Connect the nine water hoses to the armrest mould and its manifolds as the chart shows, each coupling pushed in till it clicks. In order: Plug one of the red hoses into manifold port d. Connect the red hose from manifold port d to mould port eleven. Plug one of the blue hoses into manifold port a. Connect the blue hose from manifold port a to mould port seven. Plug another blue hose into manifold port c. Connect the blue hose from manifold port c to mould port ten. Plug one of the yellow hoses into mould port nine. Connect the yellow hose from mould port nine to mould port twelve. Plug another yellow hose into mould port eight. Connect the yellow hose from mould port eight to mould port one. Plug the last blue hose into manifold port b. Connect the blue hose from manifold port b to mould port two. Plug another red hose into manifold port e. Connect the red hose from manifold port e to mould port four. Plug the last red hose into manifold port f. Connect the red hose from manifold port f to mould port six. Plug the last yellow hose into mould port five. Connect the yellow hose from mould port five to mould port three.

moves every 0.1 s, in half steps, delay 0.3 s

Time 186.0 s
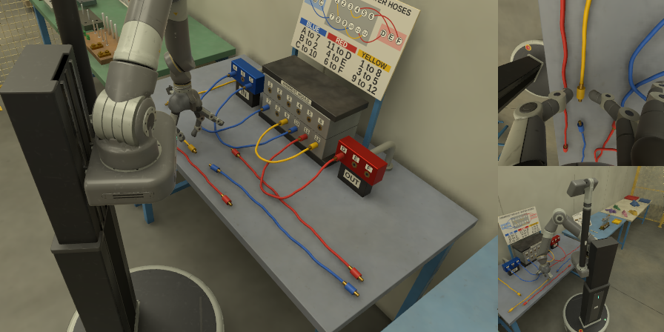C542 R457743556506599491579501562028t500473675i530622659m500525678r470625657e452585521

R501518498t500505499i500501499m500491498r500499501
R501528498500504500500t500502500i500502498m500497500r500499500
R503534499500504500500t500506498i500502498m500490497r500499501
R503530499t500514495i500499501m500481492r500496504
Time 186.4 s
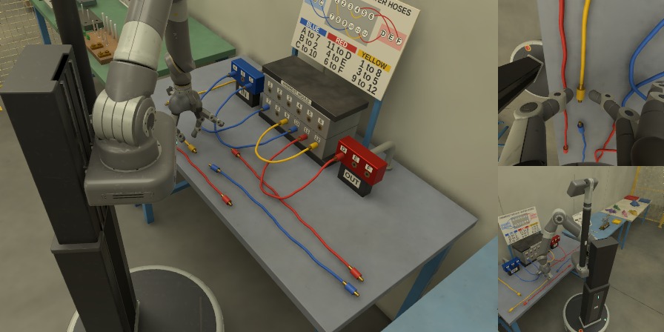C542 R457745556506599490579501561023t500475675i530622660m500522678r470625657e452586522

R501524498t500499501i500505496m500503501r500504496
R500516500i500505496r500503497
R500508500
R500502500
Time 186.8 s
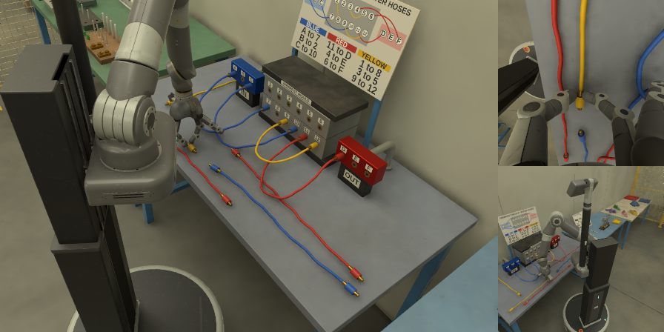C542 R457752556506599490580501560002t500484673i530621661m500509673r470621660e452591526

hold
Rm500502501
Rt500497501m500502501
hold
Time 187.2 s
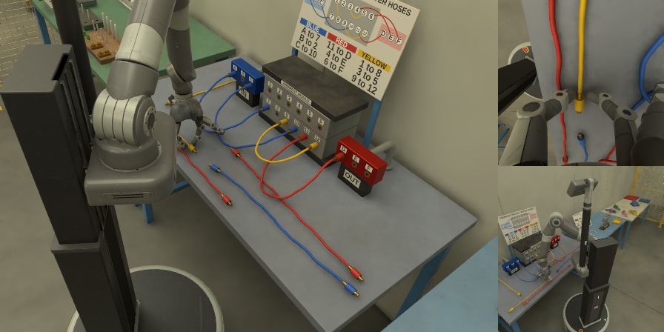C542 R457752556506599490580501560019t500478675i530625657m500520677r470624657e452592527

Rt500497501m500503501
hold
Rt500497501
Rt500499501m500501501
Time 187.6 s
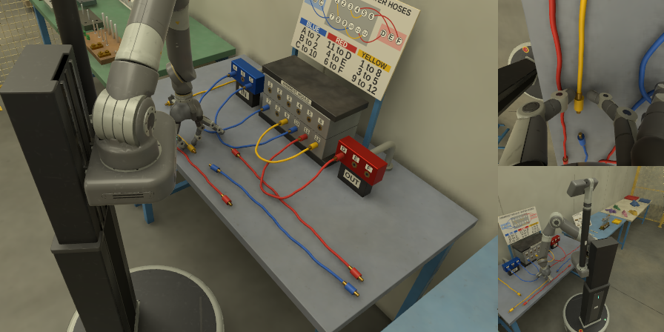C542 R457752556506599490580501560020t500477676i530625657m500521678r470624657e452592527

R499502497499500502500t500504500m500496500
hold
R501504496497500505500t500505500m500495500
R501504498494500506500t500505500m500496500
R501506498494500506500t500505500m500496500
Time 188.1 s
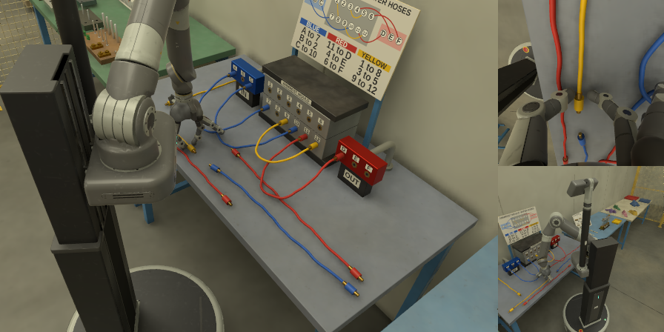C542 R457752556505599490580502560019t500478676i530625657m500520678r470625657e453592527

R499506497496500507500t500505500m500496501
R499506497497500505500t500501500m500500501
Rt500508497i500498502m500490496r500498502
Rt500519492i500494505m500475488r500493506
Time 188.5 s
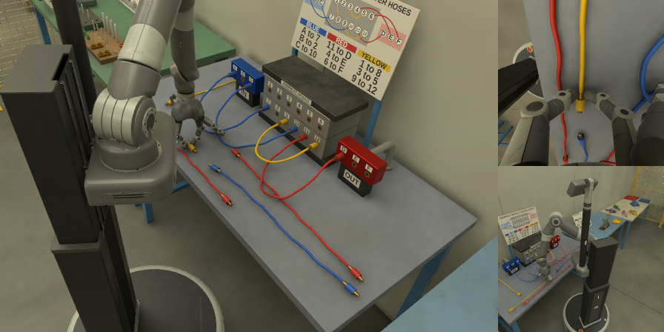C542 R458752556502599487580506559009t500483676i530625657m500515677r470625657e458593526

Rt500528486i500493506m500462478
R498506496499500502500t500527486i500493506m500462478r500492506
Ri500492506r500492506
Rt500526486i500492506r500492506
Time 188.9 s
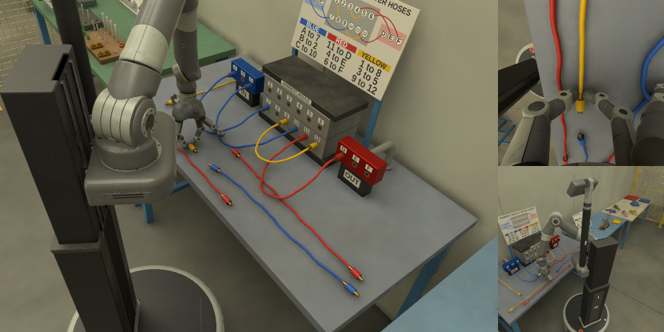C542 R458753556500599487580508559005t500485676i530622660m500513676r470621660e459593526

R499504497i500492506r500492505
Ri500492505r500492505
Rr500492505
R499500497500500500500i500495503r500492505
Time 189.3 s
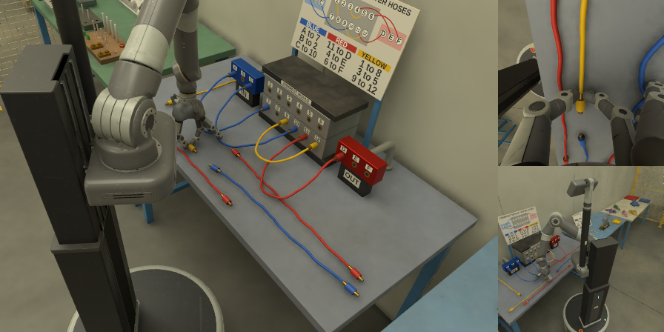C542 R457753556500599486580508559004t500486675i530613666m500513676r470614666e459593526

R496486495503500495500i500492505r500492505
R496464495507498490500i500492505r500492505
R501434498505496492500r500492505
R509414501502496497500
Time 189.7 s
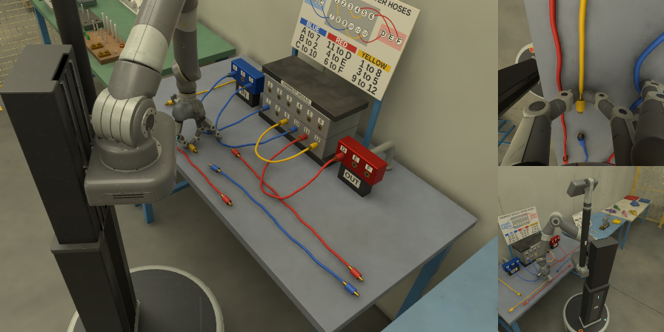C542 R458752556501599487580507559004t500486675i530609669m500513676r470608669e457592526

R527408503499492497500
R537408505498486499500
R545408508499482497500
R553412511501482496500
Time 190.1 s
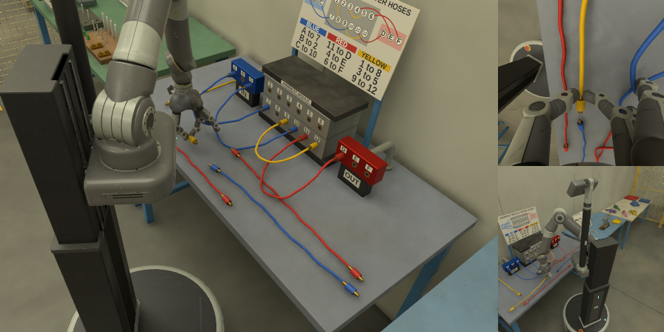C542 R459737556507599491579500562004t500486675i530602674m500513676r470599675e453579515

R560420510501482496500
R570432510499480494500
R584454510500476493500
R593476503502474494500
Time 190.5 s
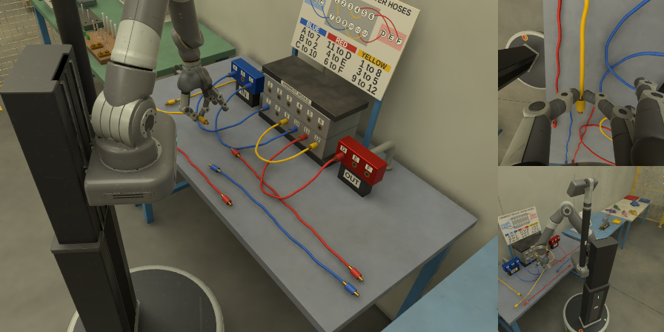C542 R470717558510599493570498571004t500486675i530601674m500513676r470598676e455569501

R599492491503472495500
R600502482503468495500
R596510474502466497500
R587514476504464498500
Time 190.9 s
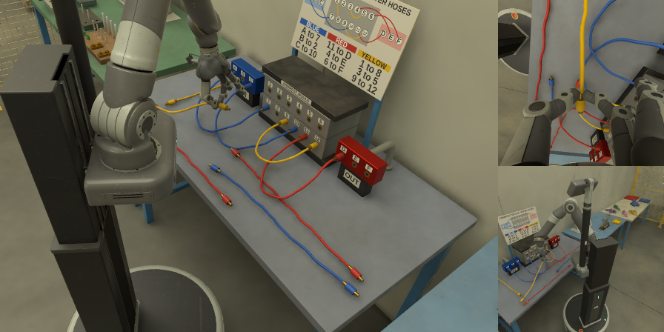C542 R489709559515599497555494583004t500486675i530601674m500513676r470598676e461568496

R573516483504464498500
R556516491504466498500
R542520501503466499500
R531522508502464501500
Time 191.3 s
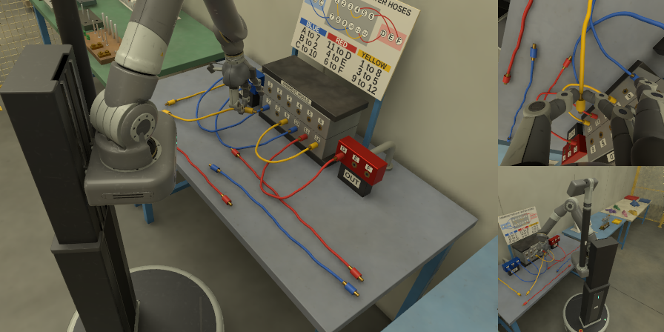C542 R509711554517598503531491595004t500486675i530601674m500512676r470598676e471569492

R522524514503464502500
R514524519504466501500
R506524523503466499500
R501526527502464501500
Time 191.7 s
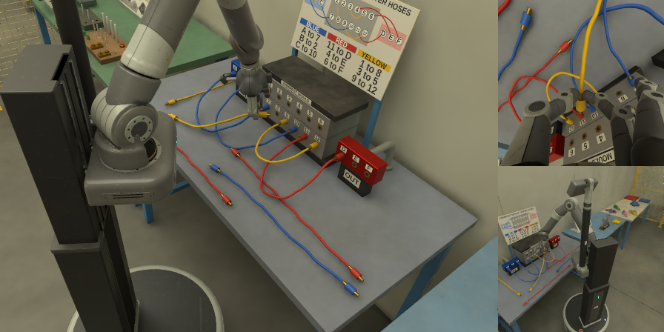C542 R518716555515598509504490599004t500486675i530601674m500512676r470598676e480573490

R498528529501464503500
R496528531502466504500
R495528533503466502500
R498530532502466501500
